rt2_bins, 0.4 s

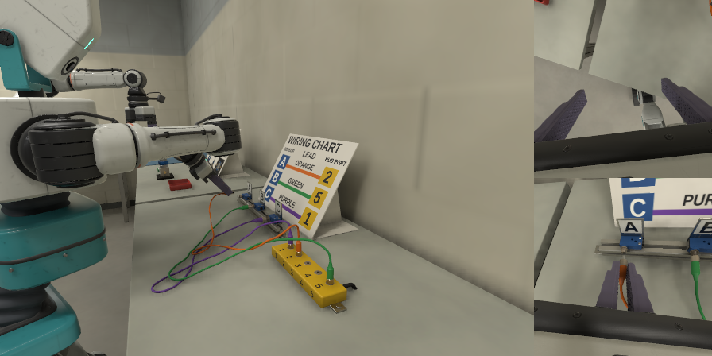R 606 21 75, 66 -10 -74, -42 -87 -26, 12. L 428 258 218, 0 0 -100, 0 -100 0, 128. Base. Camera -101 -761 363, 75 62 -23, 63 -77 -2

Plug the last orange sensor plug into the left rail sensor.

0 132 131 111 128 129 124 255 128 128 128 128 128 128 0 128 128 128
